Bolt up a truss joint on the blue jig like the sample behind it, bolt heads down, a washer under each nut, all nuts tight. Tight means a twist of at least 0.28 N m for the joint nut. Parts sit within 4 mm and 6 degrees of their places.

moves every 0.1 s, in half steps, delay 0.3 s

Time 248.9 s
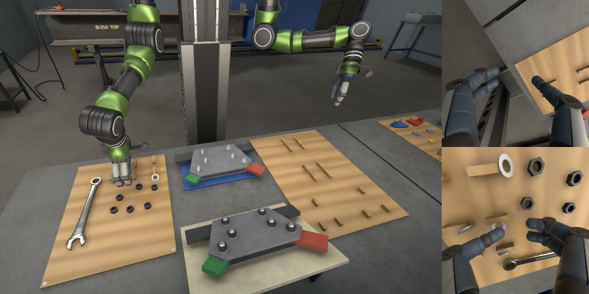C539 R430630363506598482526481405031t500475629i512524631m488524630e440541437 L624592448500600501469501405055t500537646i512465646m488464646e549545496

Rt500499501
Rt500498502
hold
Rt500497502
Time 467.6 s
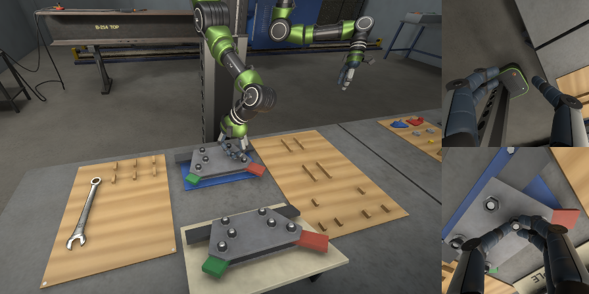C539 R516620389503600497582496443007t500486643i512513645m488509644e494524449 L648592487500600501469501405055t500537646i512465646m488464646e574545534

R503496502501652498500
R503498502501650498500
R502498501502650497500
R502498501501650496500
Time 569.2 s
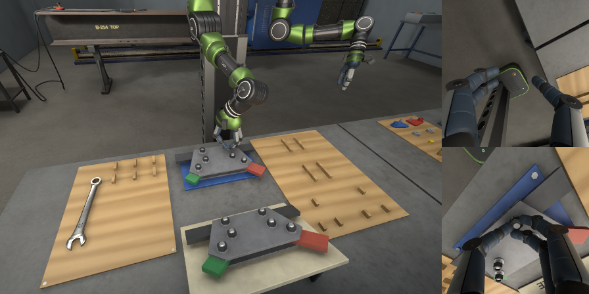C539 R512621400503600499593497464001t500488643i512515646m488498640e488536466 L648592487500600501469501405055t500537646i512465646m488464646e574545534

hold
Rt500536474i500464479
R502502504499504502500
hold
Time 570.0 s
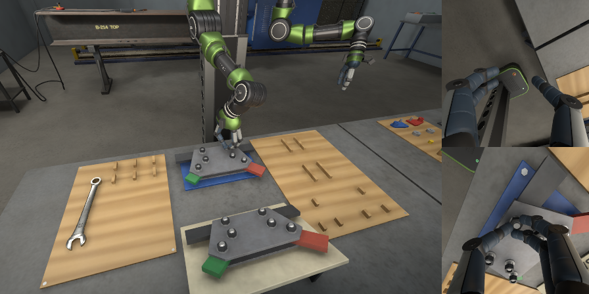C539 R511621400503600498583497444001t500488643i512515646m488499640e488535464 L648592487500600501469501405055t500537646i512465646m488464646e574545534

R502502504500552500500t500535475m500492498
R502502504499550502500
Rt500534476m500493498
Ri500465480m500494498
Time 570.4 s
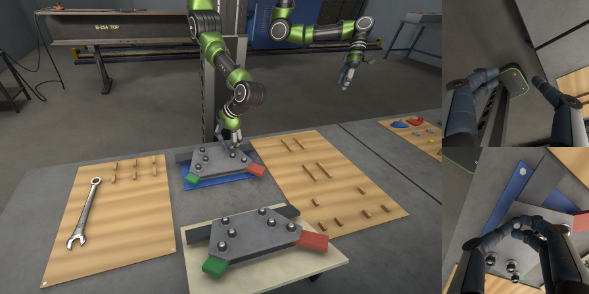C539 R511621401503600498576496436002t500488643i512515646m488499641e487535463 L648592487500600501469501405055t500537646i512465646m488464646e574545534

hold
Rt500533477i500465480m500495499
hold
Rt500526484i500473486m500496499
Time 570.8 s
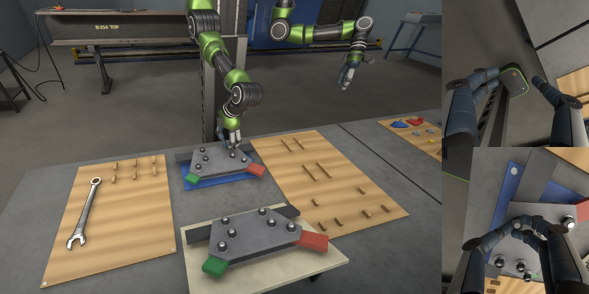C539 R511621401503600498568497427002t500488643i512516646m488499641e487534462 L648592487500600501469501405055t500537646i512465646m488464646e574545534

R504502498t500509496i500490497m500499500
R502500497500500500500t500499500i500501500m500501500
Rt500498500i500502500m500502500
R503496500t500498500i500504500m500505501
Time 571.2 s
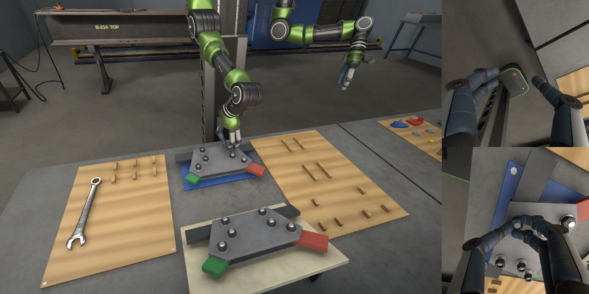C539 R511621401502600498567497426003t500487643i512516646m488499641e487534462 L648592487500600501469501405055t500537646i512465646m488464646e574545534

R502492501t500497500i500504500m500506501
R502486504t500492501i500507500m500521504
Rt500490501i500504500m500525505
Rt500493501m500523504
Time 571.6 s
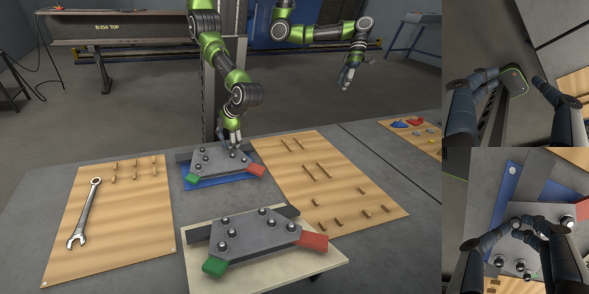C539 R511621400502600498567497426009t500483644i512519646m488501641e487534462 L649592486500600501469501405055t500537646i512465646m488464646e574545534

Rt500499501m500508502
R497498500m500500501
hold
hold
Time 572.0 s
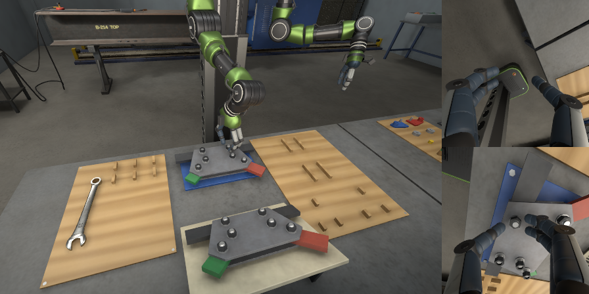C539 R512619401502600498567497426033t500474645i512523646m488525646e487535463 L649592487500600501469501405055t500537646i512465646m488464646e574545534

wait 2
R498488503489500495500t500502500i500498500m500498500
R498476503478498489500t500507498i500494499m500494499
R490468497479484492500t500503499i500498499m500497499
R483466490490470497500t500498500i500501500m500501500
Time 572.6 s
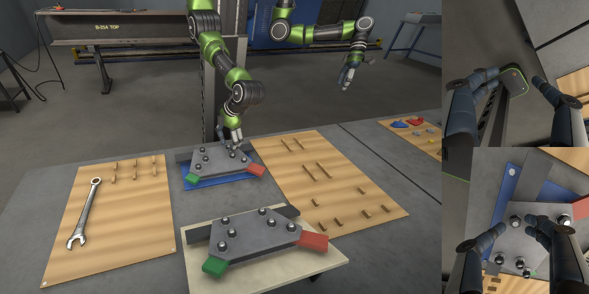C539 R512619400502600498567497426030t500476645i512523646m488523647e487535463 L649592487500600501469501405055t500537646i512465646m488464646e574545534

R478476482501460506500t500496501
R476486478509456509500
R476496475513452509500
R474498474513452509500
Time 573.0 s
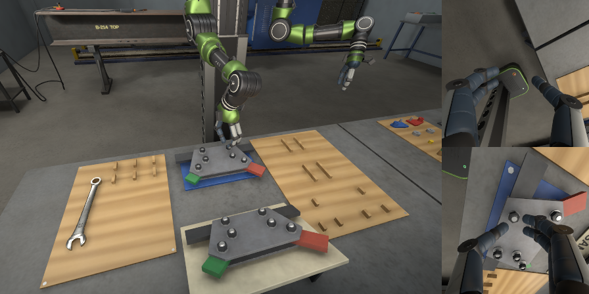C539 R510614399507599489574488434025t500478645i512521646m488521646e484538470 L649592487500600501469501405055t500537646i512465646m488464646e574545534

R472498477510450507500
R470496476505450504500
R471496479503448502500
R471496479500448503500
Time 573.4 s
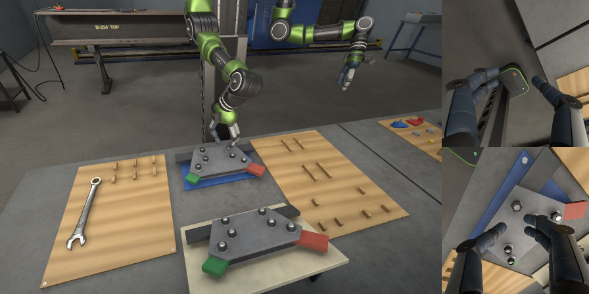C539 R507614395504600497589495454028t500477645i512522646m488522646e485536465 L649592486500600501469501405055t500537646i512465646m488464646e574545534

R472498477499448502500
R472500477499448502500
R472500477499448502500
R472500477497448500500
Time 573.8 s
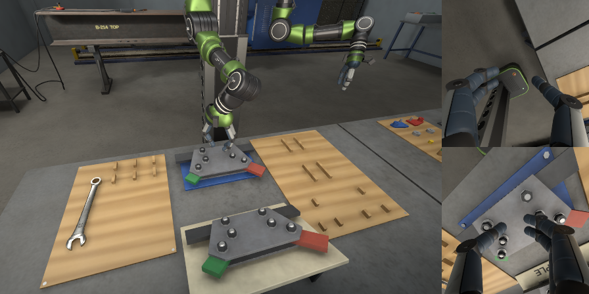C539 R502613392503600500598497481028t500477645i512522646m488522646e484536465 L649592487500600501469501405055t500537646i512465646m488464646e574545534

R472500477498448499500
R472500477498448499500
R471500475500448500500
R471502475499450502500
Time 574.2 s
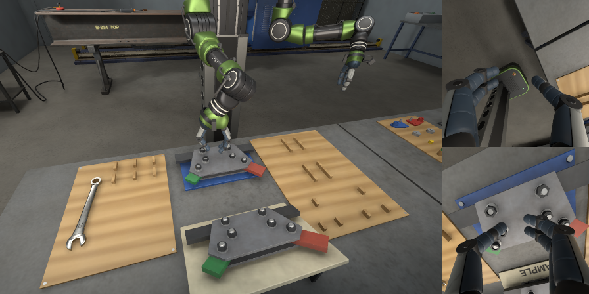C539 R498613388503600500600497509028t500477645i512522646m488522646e482538468 L649592487500600501469501405055t500537646i512465646m488464646e574545534

R475508477497456500500
R480518483497462500500
R487526491
R492530497500486500500
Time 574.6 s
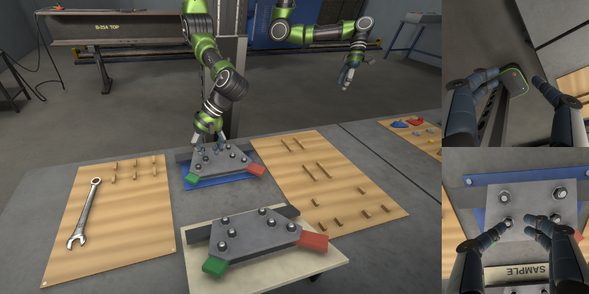C539 R495614384503600501594497534028t500477645i512522646m488522646e481538468 L649592487500600501469501405055t500537646i512465646m488464646e574545534

R496522499
R497512500
hold
hold
